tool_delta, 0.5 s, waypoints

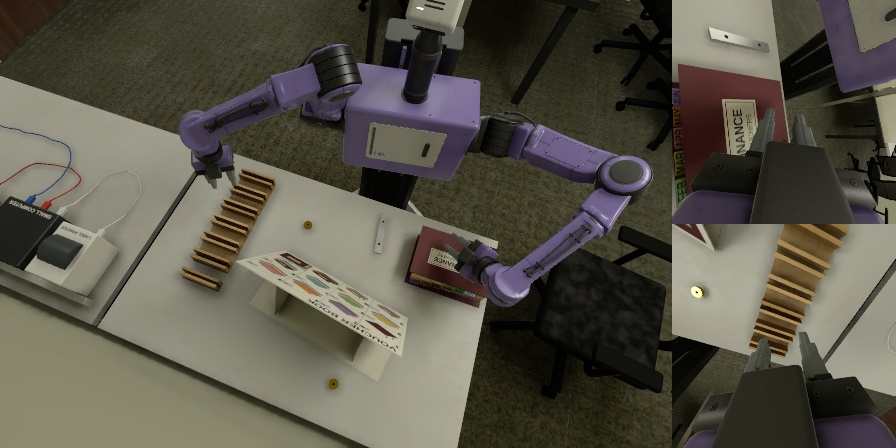R -304 846 544, 0 100 0, -98 0 -19, 42. L 337 920 391, -31 57 76, 54 -55 63, 28. Base. Camera 1048, 1 90 44, 100 -1 0

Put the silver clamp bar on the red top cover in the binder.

R500500500500500500500 L578463585505443568517 B500500500
